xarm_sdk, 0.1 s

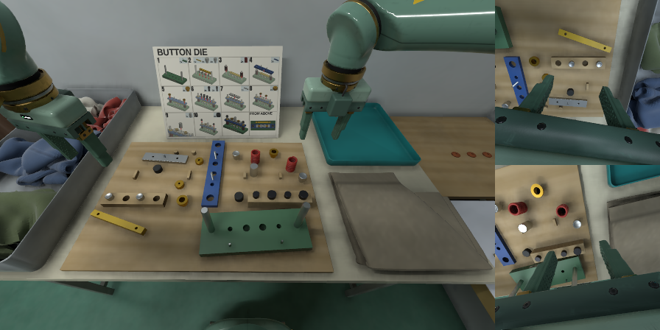R 514 -167 203, 0 0 -100, 0 -100 0, 65. L 426 311 223, 0 0 -100, 23 97 0, 70. Base. Head 0 50. Camera 172 0 499, 64 0 -77, 0 -100 0
right.set_servo_cartesian([514.4, -166.7, 203.2, -179.9, 0.3, 0.1])
right.set_gripper_position(501)
left.set_servo_cartesian([426.3, 310.7, 223.4, -180.0, 0.0, 166.6])
left.set_gripper_position(541)
base.move(0.0, 0.0, 0.0)
head.move(-0.1, 50.1)

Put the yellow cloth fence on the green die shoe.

right.set_servo_cartesian([514.7, -165.9, 153.6, -179.9, 0.2, 1.9])
right.set_gripper_position(258)
left.set_servo_cartesian([415.8, 316.3, 192.9, -179.9, -0.1, 143.1])
left.set_gripper_position(276)
head.move(-0.2, 50.1)
